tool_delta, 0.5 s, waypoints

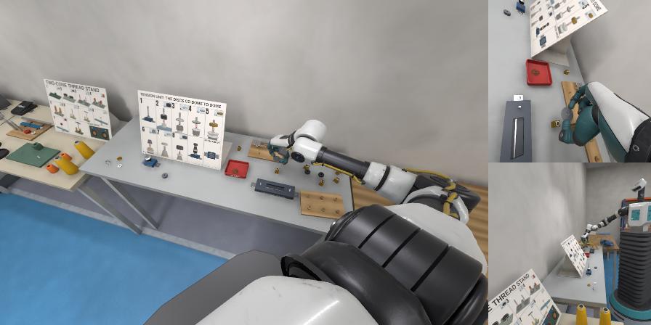R 133 577 504, 0 100 0, -62 0 78, 15, tips 17 22 107, 19 60 109, 7 45 63, -10 43 56, -22 41 51. Base. Head -32 50. Camera 688, 0 77 64, 100 0 0

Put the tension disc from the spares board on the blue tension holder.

R553498497500500450486t500503498i501493497r500500500l501500500 B500500500
